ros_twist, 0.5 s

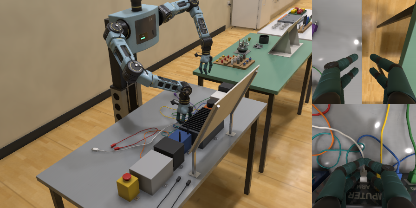R 476 -146 48, -2 -4 -100, -1 100 -4, 0, tips 19 -4 130, 19 5 131, -19 12 131, -19 -15 131. L 299 419 120, 0 0 -100, -1 100 0, 25, tips 19 21 131, 19 -21 131, -19 -21 131, -19 21 131. Base. Camera 1325 -1434 1051, -55 68 -49, 79 61 -6

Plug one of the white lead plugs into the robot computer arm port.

right_twist: {linear: {x: 0.005, y: 0.000, z: 0.002}, angular: {x: 0.00, y: 0.00, z: 0.00}}
right_gripper: {position: 0.031}
right_thumb: {thumb_x: 0.000, thumb_y: -0.096, thumb_z: 0.042}
right_index: {index_x: 0.000, index_y: 0.122, index_z: 0.074}
right_middle: {middle_x: 0.000, middle_y: 0.106, middle_z: 0.065}
right_ring: {ring_x: 0.000, ring_y: -0.099, ring_z: 0.064}
left_twist: {linear: {x: -0.001, y: 0.000, z: 0.000}, angular: {x: 0.00, y: 0.00, z: 0.00}}
left_gripper: {position: 0.025}
left_thumb: {thumb_x: 0.000, thumb_y: 0.000, thumb_z: 0.000}
left_index: {index_x: 0.000, index_y: 0.000, index_z: 0.000}
left_middle: {middle_x: 0.000, middle_y: 0.000, middle_z: 0.000}
left_ring: {ring_x: 0.000, ring_y: 0.000, ring_z: 0.000}
cmd_vel: {linear: {x: -0.001, y: 0.000}, angular: {z: -0.001}}
